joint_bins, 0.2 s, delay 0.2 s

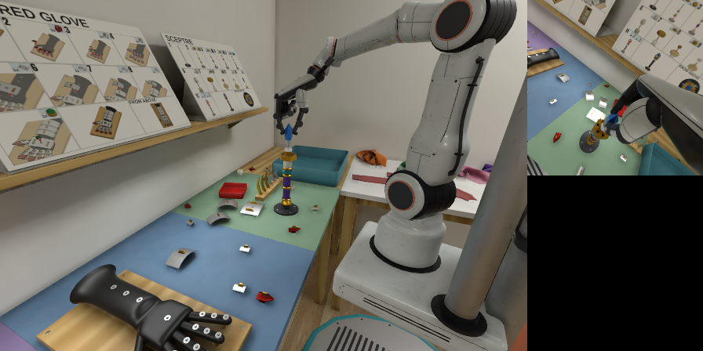R joints 32 -9 107 14 85 -87, 489 -92 1104, -7 16 -98, 90 43 0, 11, tips 22 43 177, 23 87 178, 10 64 89, -15 61 80, -31 60 72. Torso joints 430. Base. Camera 39 668 1281, 55 -75 -37, -81 -59 0

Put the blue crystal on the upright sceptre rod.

128 128 130 129 126 128 0 128 128 128 128 128 128 128 128 128 128 128 128 128 128 128 128 128 128 128
